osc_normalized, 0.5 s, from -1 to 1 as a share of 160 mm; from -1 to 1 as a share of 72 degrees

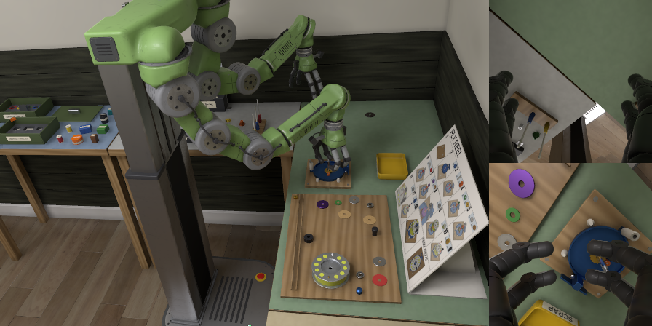R 450 107 88, -6 -5 -100, -67 75 0, 33, tips 18 -24 130, 18 24 131, -18 24 131, -18 -24 130. L 333 485 179, 0 0 -100, 70 -71 0, 126, tips 18 74 147, 18 -74 147, -18 -74 147, -18 74 147. Base. Camera 538 -1178 1041, -24 78 -58, 97 21 -12

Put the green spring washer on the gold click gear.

[0.220, -0.434, -0.172, 0.177, -0.172, 0.052, 0.48, 0.000, 0.000, 0.000, 0.000, 0.000, 0.000, 0.000, 0.000, 0.000, 0.000, 0.000, 0.000, 0.000, 0.000, 0.000, 0.000, 0.000, 0.000, -1.00, 0.000, 0.000, 0.000, 0.000, 0.000, 0.000, 0.000, 0.000, 0.000, 0.000, 0.000, 0.000, 0.000, 0.000, 0.000]
